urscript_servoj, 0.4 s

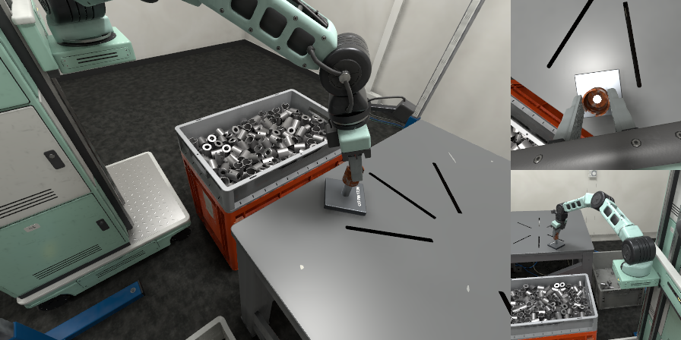R joints 79 71 34 54 -35 43 -6, 566 -784 726, 25 -24 -94, -68 -73 0, 34. Torso joints 551. Camera 175 -966 1078, 42 58 -69, 82 -57 2
servoj([1.3744, 1.2473, 0.6001, 0.9511, -0.6072, 0.7475, -0.1042])
rq_move(177)
set_torso([0.551])

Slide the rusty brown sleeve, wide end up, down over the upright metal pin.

servoj([1.3660, 1.3013, 0.5827, 0.9337, -0.6095, 0.7060, -0.1112])
rq_move(252)
